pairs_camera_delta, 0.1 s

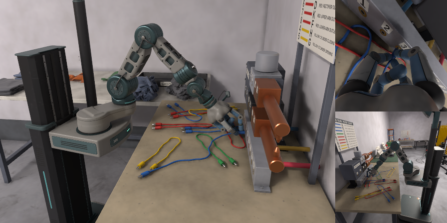R 294 85 1256, 67 72 18, -16 38 -91, 3, tips 0 -11 159, 25 0 158, 0 11 156, 23 0 98. Base. Camera 601, -2 -93 -38

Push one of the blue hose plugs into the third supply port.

position x=+18 y=-1 z=-3 rotation rx=-0.1 ry=+0.4 rz=-0.8 grip=-3 thumb thumb_x=+0 thumb_y=+4 thumb_z=-4 index index_x=+0 index_y=+0 index_z=+0 middle middle_x=+0 middle_y=-15 middle_z=-8 ring ring_x=+0 ring_y=+0 ring_z=+1 | base forward=+0 left=+0 turn_left=+0.0
